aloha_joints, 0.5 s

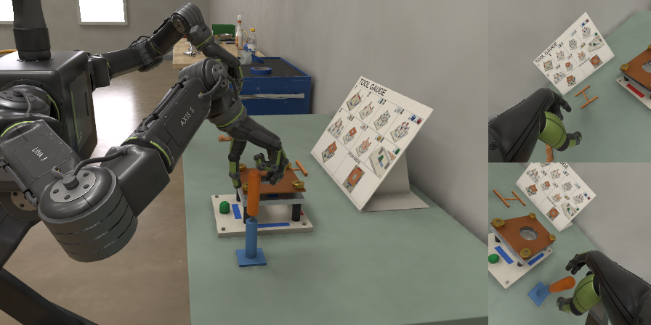R joints 76 61 -57 123 70 -84 43, 451 -218 182, 0 0 -100, 97 26 -1, 55, tips 15 12 124, 24 82 125, 7 82 125, -10 40 66, -22 40 58. L joints 92 61 -62 121 75 -96 55, 445 247 249, 0 0 -100, -100 0 0, 28, tips 15 -17 125, 15 -77 126, 6 -43 74, -10 -40 66, -21 -39 59. Torso joints 393. Base. Camera 318 -952 517, 14 92 -37, 99 -14 2
[1.607, 1.073, -1.075, 2.117, 1.304, -1.672, 0.959, 0.29, 0.015, -0.017, 0.125, 0.015, -0.077, 0.126, 0.006, -0.043, 0.074, -0.010, -0.040, 0.066, -0.021, -0.039, 0.059, 1.334, 1.069, -0.999, 2.155, 1.226, -1.472, 0.744, 0.57, 0.015, 0.012, 0.124, 0.024, 0.082, 0.125, 0.007, 0.082, 0.125, -0.010, 0.040, 0.066, -0.022, 0.040, 0.058, 0.393, 0.000, 0.000, 0.000]

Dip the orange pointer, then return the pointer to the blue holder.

[1.608, 1.073, -1.074, 2.119, 1.304, -1.673, 0.960, 0.29, 0.015, -0.017, 0.125, 0.015, -0.076, 0.125, 0.006, -0.043, 0.074, -0.010, -0.040, 0.066, -0.021, -0.039, 0.059, 1.430, 1.102, -0.920, 2.137, 1.364, -1.569, 0.697, 0.57, 0.015, 0.012, 0.124, 0.024, 0.082, 0.125, 0.007, 0.082, 0.125, -0.010, 0.040, 0.065, -0.021, 0.039, 0.059, 0.393, 0.000, 0.000, 0.000]
